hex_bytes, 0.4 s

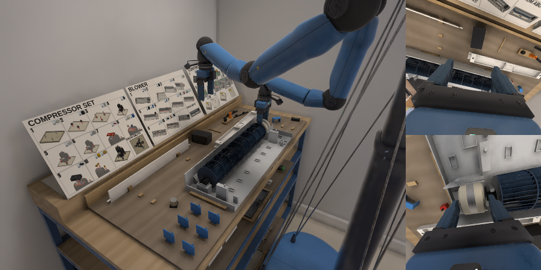R 307 562 1228, 2 100 1, -57 2 -82, 67. L 8 382 1153, 0 100 0, 46 0 89, 88. Base. Camera 666, -1 46 89, 100 2 0

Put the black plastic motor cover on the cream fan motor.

8038096D27977E980049E84B831810800800800105800800800
